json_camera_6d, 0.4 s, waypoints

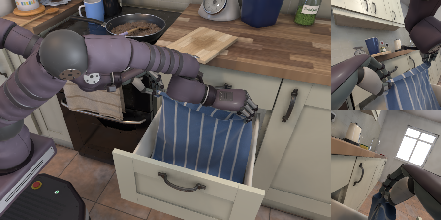R 266 10 876, 59 51 63, 80 -23 -56, 0, tips 13 42 138, 21 44 141, 4 48 141, -13 43 136, -28 45 121. L -20 -68 951, 74 52 42, -57 82 -2, 0, tips 16 -37 140, 23 -46 142, 5 -42 140, -13 -43 136, -27 -45 121. Camera 1391, 0 -77 -64
{"right": {"position": [0.266, 0.010, 0.876], "rotation": [0.141, -0.830, 0.540, 0.796, -0.230, -0.560], "gripper": 0.000, "thumb": [0.013, 0.042, 0.138], "index": [0.021, 0.044, 0.141], "middle": [0.004, 0.048, 0.141], "ring": [-0.013, 0.043, 0.136], "little": [-0.028, 0.045, 0.121]}, "left": {"position": [-0.020, -0.068, 0.951], "rotation": [0.357, 0.224, -0.907, -0.570, 0.822, -0.021], "gripper": 0.000, "thumb": [0.016, -0.037, 0.140], "index": [0.023, -0.046, 0.142], "middle": [0.005, -0.042, 0.140], "ring": [-0.013, -0.043, 0.136], "little": [-0.027, -0.045, 0.121]}}

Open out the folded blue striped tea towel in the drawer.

{"right": {"position": [0.301, 0.028, 1.022], "rotation": [-0.048, -0.937, 0.347, 0.841, -0.225, -0.491], "gripper": 0.000, "thumb": [0.019, 0.070, 0.125], "index": [0.018, 0.026, 0.131], "middle": [0.005, 0.036, 0.135], "ring": [-0.013, 0.042, 0.136], "little": [-0.028, 0.045, 0.121]}, "left": {"position": [0.015, -0.045, 1.093], "rotation": [0.547, 0.549, -0.632, -0.562, 0.800, 0.208], "gripper": 0.000, "thumb": [0.019, -0.070, 0.124], "index": [0.017, -0.024, 0.131], "middle": [0.005, -0.034, 0.136], "ring": [-0.013, -0.043, 0.136], "little": [-0.027, -0.046, 0.121]}}
